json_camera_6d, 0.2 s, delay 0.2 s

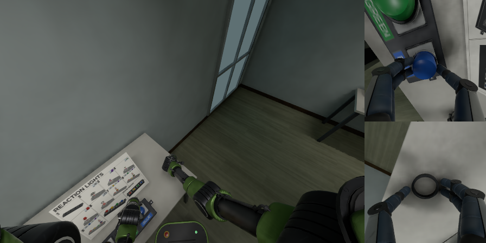R -71 352 1027, 0 66 75, -10 75 -65, 61, tips 0 -40 146, 12 38 146, -12 39 146. L -257 536 813, 2 67 75, -40 -68 62, 41, tips 0 29 145, 12 -30 147, -12 -29 146. Base. Camera 1025, 0 -66 -75
{"right": {"position": [-0.071, 0.352, 1.027], "rotation": [0.995, 0.079, -0.068, -0.104, 0.749, -0.655], "gripper": 0.061, "thumb": [0.000, -0.040, 0.146], "index": [0.012, 0.038, 0.146], "middle": [-0.012, 0.039, 0.146]}, "left": {"position": [-0.257, 0.536, 0.813], "rotation": [-0.915, 0.315, -0.253, -0.403, -0.677, 0.616], "gripper": 0.041, "thumb": [0.000, 0.029, 0.145], "index": [0.012, -0.030, 0.147], "middle": [-0.012, -0.029, 0.146]}, "base": [0.000, 0.000, 0.000]}

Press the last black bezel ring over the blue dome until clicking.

{"right": {"position": [-0.071, 0.355, 1.031], "rotation": [0.995, 0.080, -0.068, -0.105, 0.748, -0.655], "gripper": 0.035, "thumb": [0.000, -0.018, 0.142], "index": [0.012, 0.020, 0.144], "middle": [-0.012, 0.022, 0.145]}, "left": {"position": [-0.257, 0.537, 0.814], "rotation": [-0.915, 0.316, -0.253, -0.404, -0.676, 0.616], "gripper": 0.056, "thumb": [0.000, 0.038, 0.145], "index": [0.012, -0.037, 0.147], "middle": [-0.012, -0.037, 0.146]}, "base": [0.000, 0.000, 0.000]}
